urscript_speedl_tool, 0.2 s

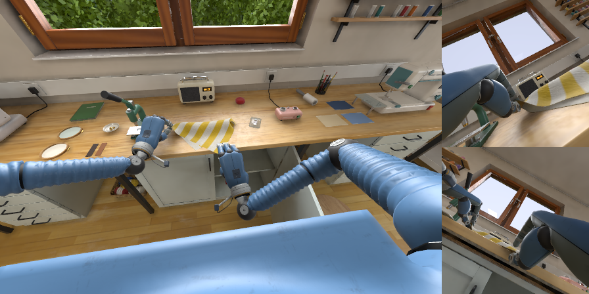R -2 584 523, -26 34 90, -9 -94 33, 10, tips 27 50 198, 29 102 200, 11 70 119, -18 65 107. L -299 538 674, 10 56 82, -6 83 -56, 0, tips 25 -62 198, 30 -84 201, 11 -72 102, -18 -69 90. Head -8 46. Camera 1413, 0 72 69, 100 0 0

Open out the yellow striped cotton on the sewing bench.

speedl(in_tool([0.000, 0.000, 0.000, 0.00, 0.00, 0.00]), a=5) # right
rq_move(245) # right
set_thumb([0.001, 0.009, 0.000]) # right
set_index([-0.001, -0.016, 0.000]) # right
set_middle([0.000, 0.000, 0.000]) # right
set_ring([0.000, 0.000, 0.000]) # right
speedl(in_tool([0.000, 0.000, 0.000, 0.00, 0.00, 0.00]), a=5) # left
rq_move(255) # left
set_thumb([0.000, 0.000, 0.000]) # left
set_index([0.000, 0.000, 0.000]) # left
set_middle([0.000, 0.000, 0.000]) # left
set_ring([0.000, 0.000, 0.000]) # left
set_head([0.00, 0.00])
